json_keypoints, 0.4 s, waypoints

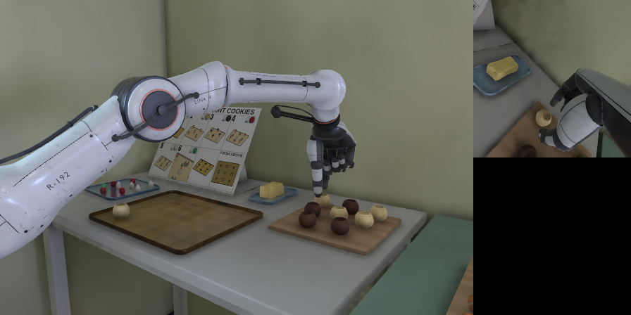R 854 -196 73, 0 0 -100, 99 17 0, 34, tips 21 28 176, 21 105 178, 9 62 105, -14 57 94, -30 55 85. Base. Camera -85 -568 343, 81 56 -19, 57 -82 -1
{"arm": {"points": [854.0, -195.7, 193.3, 827.4, -200.1, 73.2, 881.0, -191.0, 73.4], "thumb": [21.2, 27.9, 176.4], "index": [21.4, 105.4, 178.2], "middle": [8.7, 61.7, 105.4], "ring": [-13.8, 57.1, 93.6], "little": [-29.9, 55.3, 84.5]}, "base": [0.0, 0.0, 0.000]}

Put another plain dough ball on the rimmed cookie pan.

{"arm": {"points": [859.4, -196.0, 171.6, 835.1, -200.2, 51.5, 884.4, -191.8, 51.7], "thumb": [21.2, 31.9, 176.4], "index": [21.4, 101.4, 178.2], "middle": [8.6, 61.9, 105.8], "ring": [-13.8, 57.2, 92.9], "little": [-29.5, 55.2, 84.5]}, "base": [0.2, 0.1, 0.000]}
